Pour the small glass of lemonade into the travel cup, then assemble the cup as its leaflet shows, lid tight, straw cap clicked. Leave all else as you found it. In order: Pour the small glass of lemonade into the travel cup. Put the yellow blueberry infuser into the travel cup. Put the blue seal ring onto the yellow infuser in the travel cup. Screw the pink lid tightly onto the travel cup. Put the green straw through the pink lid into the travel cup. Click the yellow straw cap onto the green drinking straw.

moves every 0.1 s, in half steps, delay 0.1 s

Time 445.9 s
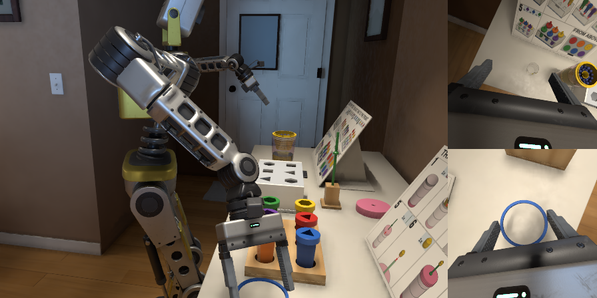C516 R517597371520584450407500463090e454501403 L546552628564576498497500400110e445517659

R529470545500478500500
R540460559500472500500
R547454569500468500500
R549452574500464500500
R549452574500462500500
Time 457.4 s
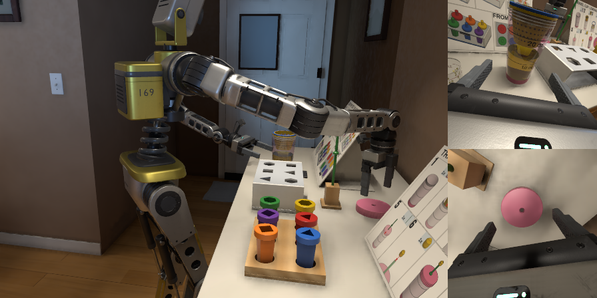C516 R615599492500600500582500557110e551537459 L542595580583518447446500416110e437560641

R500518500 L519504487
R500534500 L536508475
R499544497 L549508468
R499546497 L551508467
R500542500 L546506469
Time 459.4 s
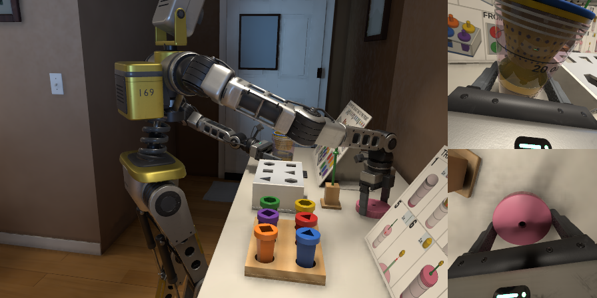C516 R615614492500600500582500557098e550543463 L560598568583517447446500416081e454567631

R500458500
R500444500
R500436500
R500444500
R500460500
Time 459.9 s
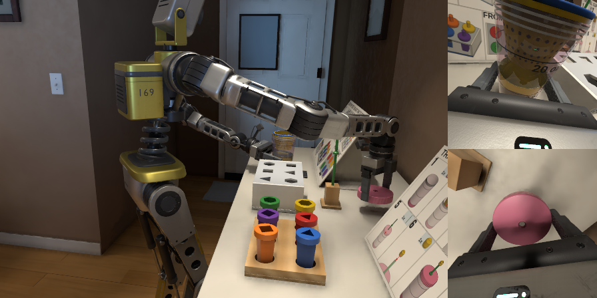C516 R615600492500600500582500557098e551538458 L560598568583517447446500416081e454566631

R500480500
R500492500
R500498500
hold
hold
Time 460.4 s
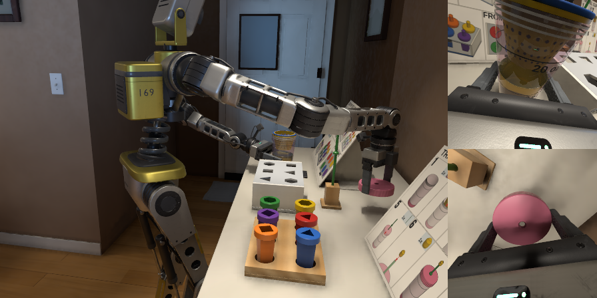C516 R615597492500600500582500557098e551537458 L560598568583517447446500416081e454567631

R497492507500494500500
R490480517500488500500
R481464531500478500500
R475452543500470500500
R470448552500466500500
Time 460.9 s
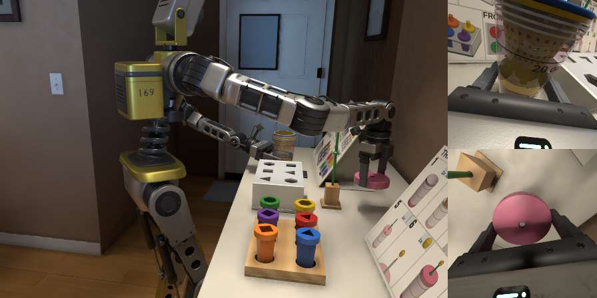C516 R612592496500600500574500567098e551535457 L560598568583517447446500416081e454566631

R465450559500466500500
R463454562501464503500
R463458564501464503500
R462462566500464500500
R459464567500464500500
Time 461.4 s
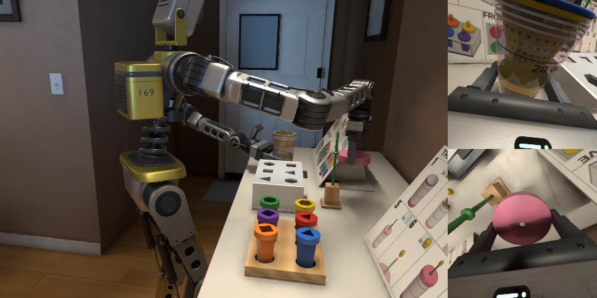C516 R601578514500600500545500589098e553532460 L560598568583517447446500416081e454567631

R458466569500464500500
R459468571500464500500
R460470570499464502500
R460472570501464503500
R457476570502464501500
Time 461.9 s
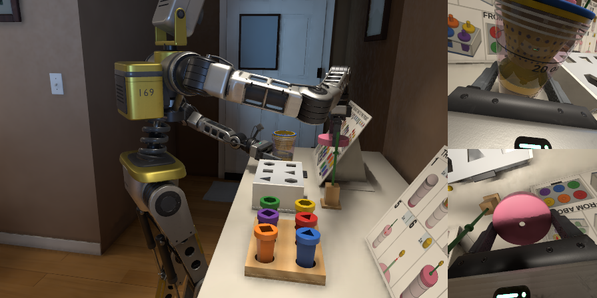C516 R589569533500600500512500599098e557530471 L560598568583517447446500416081e454567631

R457478570500464500500e512476544
R457480570500464500500e511472545
R458482573500466500500e510468549
R458486573502466501500e508474557
R459488571502464501500
